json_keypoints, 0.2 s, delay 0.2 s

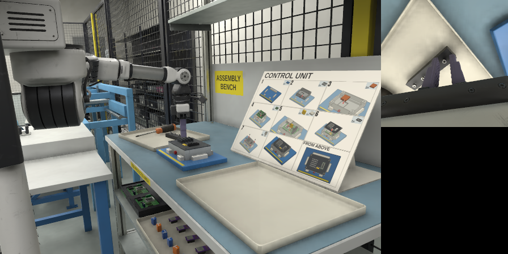R 783 256 886, 0 0 -100, -58 -81 0, 20. Base. Camera 48 -628 1145, 65 74 -20, 75 -66 -5
{"arm": {"points": [783.0, 256.1, 1005.8, 794.6, 272.6, 885.8, 771.2, 240.0, 885.7]}, "base": [0.0, 0.0, 0.000]}

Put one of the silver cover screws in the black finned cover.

{"arm": {"points": [783.6, 255.8, 1005.3, 789.4, 264.2, 885.3, 777.6, 247.9, 885.3]}}
